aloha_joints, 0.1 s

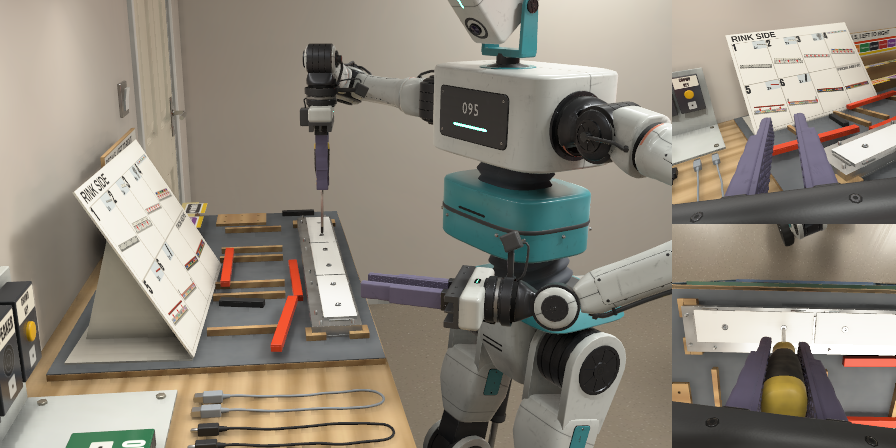R joints 91 81 -70 135 -74 105 -96, 296 -316 157, 0 0 -100, 48 88 0, 29. L joints -2 82 -34 119 -135 -27 17, 465 213 130, 69 -72 0, -72 -69 0, 24. Torso joints 400. Base. Camera 972 1128 531, -42 -86 -28, -90 44 -1
[-0.030, 1.435, -0.591, 2.081, -2.357, -0.471, 0.292, 0.19, 1.591, 1.414, -1.215, 2.349, -1.298, 1.829, -1.674, 0.22, 0.400, 0.000, 0.000, 0.000]

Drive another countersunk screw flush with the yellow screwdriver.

[-0.031, 1.436, -0.591, 2.082, -2.356, -0.471, 0.291, 0.19, 1.617, 1.423, -1.242, 2.348, -1.295, 1.826, -2.135, 0.15, 0.400, 0.000, 0.000, 0.000]
